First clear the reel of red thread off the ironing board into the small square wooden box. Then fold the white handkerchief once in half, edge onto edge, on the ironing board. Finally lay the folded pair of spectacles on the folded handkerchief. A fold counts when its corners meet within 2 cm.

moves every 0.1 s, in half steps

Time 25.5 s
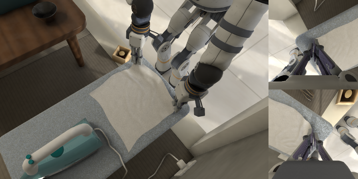C563 R507655365498599483540516590001e478586434 L544655315490599499403490478002e569542348

R461450472486528499500e490478515 L464452469498472506500
R453454466484528498500e492482514 L454454461498470506500
R445458459484528498500e497484508 L448458456497470508500
R438466453486528499500e500494500 L439468452497470508500e464518510
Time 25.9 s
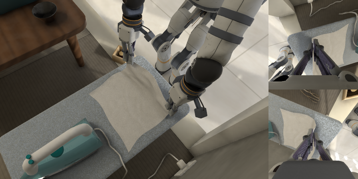C563 R498645358496596473557524578001e477582436 L535646307486599494410485458001e566541353

R434476451486528499500e504502495 L435478446497472508500e459530503
R430486450484528500500e506510489 L431488443497472508500
R430494447483528502500 L431496443497470508500
R431508448484528500500 L434510445497470508500
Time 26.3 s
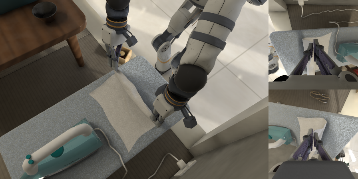C563 R484642348491593466572530563001e478583434 L521642296483598490422480441001e557549352

R434518451483528499500 L435520446495470509500
R441528456483528499500 L442530451494470508500
R449534462483528502500 L450534457494470508500
R459538468484528500500 L457540464495472509500
